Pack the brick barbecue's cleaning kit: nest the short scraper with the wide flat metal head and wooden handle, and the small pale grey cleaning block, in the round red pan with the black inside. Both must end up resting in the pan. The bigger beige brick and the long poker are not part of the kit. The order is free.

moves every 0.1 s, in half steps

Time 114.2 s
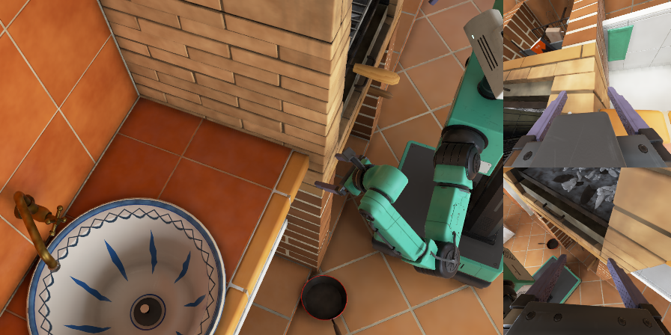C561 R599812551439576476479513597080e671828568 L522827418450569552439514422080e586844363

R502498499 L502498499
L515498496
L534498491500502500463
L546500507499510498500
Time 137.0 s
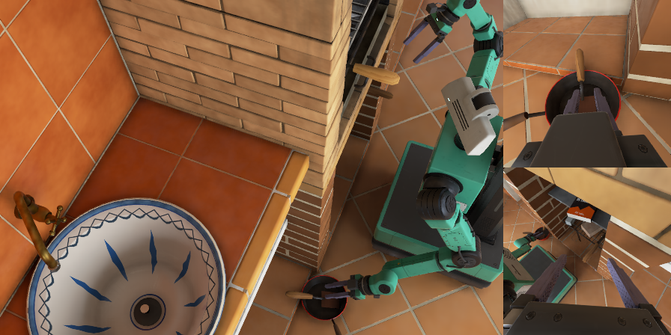C561 R599877551439576476479513597080e671894568 L526999393419558503506504600027e635943403

L490444561480494458500
L497436568480496458504e475484438
L509436574482496461500e461500457
L520442578485496464515
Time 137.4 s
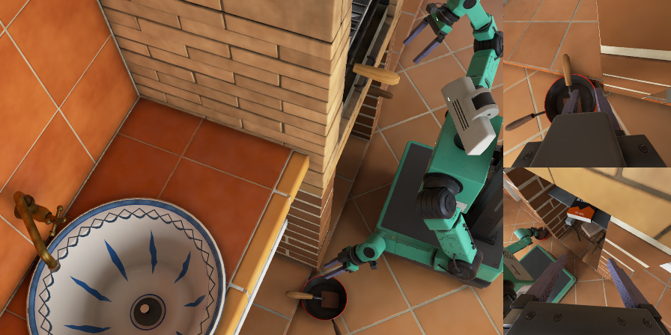C561 R599877551439576476479513597080e671894568 L527999409439579490505517598042e632940392

L527446583490498467500
L529450586493498472510
L529454589496500478500
L524454593499500483511
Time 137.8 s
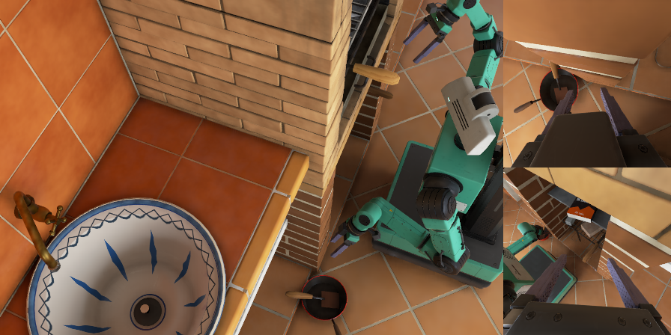C561 R599877551439576476479513597080e671894568 L534991427455588485508521597063e624947399

L518456595504500489500
L512460600508502494511
L501462603510502500500
L490462604512504506504e462516555
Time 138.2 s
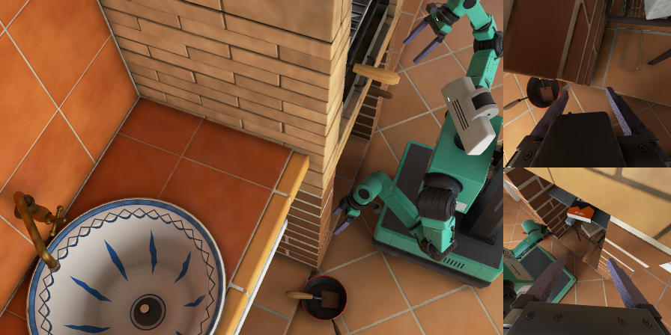C561 R599877551439576476479513597080e671894568 L536982449457590489509516598078e617953412

L479464603515506509500e461510551
L468464596515506513500
L457464584515504513500
L450464572514504515500
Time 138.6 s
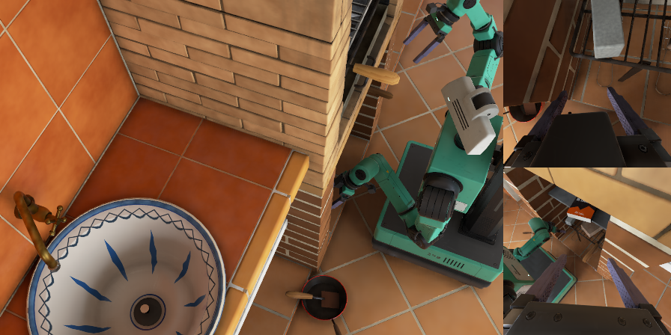C561 R599877551439576476479513597080e671894568 L529975468449586500510507599078e608954423

L447466559513506513500
L447468546511506511500
L451472535507504509500
L458478528506504508500
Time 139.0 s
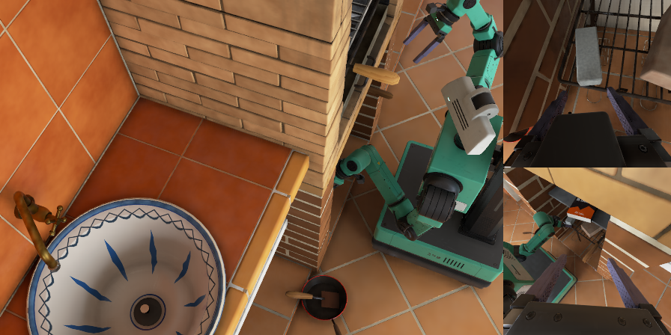C561 R599877551439576476479513597080e671894568 L519969477444582506513502599078e600954430

L465482520505504506500
L473486514504504505500
L485492507
hold
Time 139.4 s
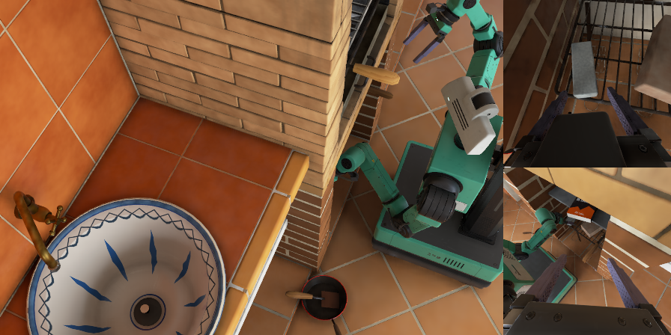C561 R599877551439576476479513597080e671894568 L513966481441581509515500599078e596953433

hold
hold
L480504500
L461510502
L452512504501498502500
